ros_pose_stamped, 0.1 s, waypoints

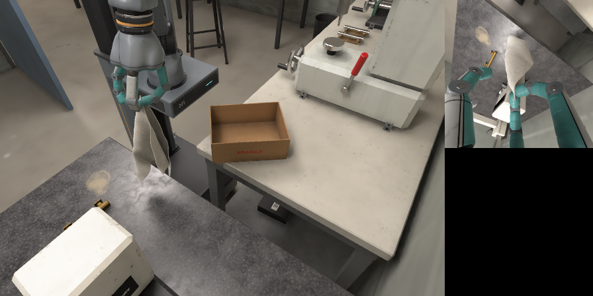R 463 -400 413, 1 -20 -98, 100 6 0, 32, tips 0 -58 147, 5 -3 129, -8 -3 131. Camera 866 -655 771, -43 53 -73, 80 60 -3
pose: {position: {x: 0.4627, y: -0.4000, z: 0.4131}, orientation: {x: 0.681, y: 0.725, z: -0.071, w: 0.073}}
gripper: {position: 0.0321}
thumb: {thumb_x: 0.0000, thumb_y: -0.0581, thumb_z: 0.1467}
index: {index_x: 0.0051, index_y: -0.0027, index_z: 0.1293}
middle: {middle_x: -0.0076, middle_y: -0.0034, middle_z: 0.1314}

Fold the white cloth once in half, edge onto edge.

pose: {position: {x: 0.4635, y: -0.3998, z: 0.4129}, orientation: {x: 0.681, y: 0.725, z: -0.071, w: 0.073}}
gripper: {position: 0.0315}
thumb: {thumb_x: 0.0000, thumb_y: -0.0578, thumb_z: 0.1467}
index: {index_x: -0.0070, index_y: -0.0044, index_z: 0.1219}
middle: {middle_x: 0.0061, middle_y: -0.0040, middle_z: 0.1230}
